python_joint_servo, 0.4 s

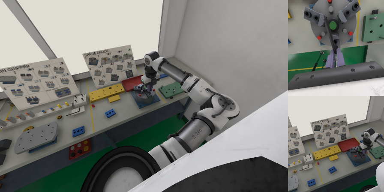R joints 86 92 -83 104 94 -97 13, 649 -277 1003, 0 0 -100, 10 -100 0, 7. Torso joints 685. Base. Head -26 49. Camera 241 -34 1474, 59 -29 -75, -44 -90 0
arm.servo_j([1.505, 1.606, -1.441, 1.821, 1.636, -1.687, 0.224])
arm.gripper.move(0.007)
torso.move(0.685)
base.move(0.000, 0.000, 0.000)
head.move(-0.450, 0.849)

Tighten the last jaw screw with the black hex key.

arm.servo_j([1.504, 1.597, -1.426, 1.821, 1.632, -1.704, -0.597])
arm.gripper.move(0.000)
torso.move(0.681)
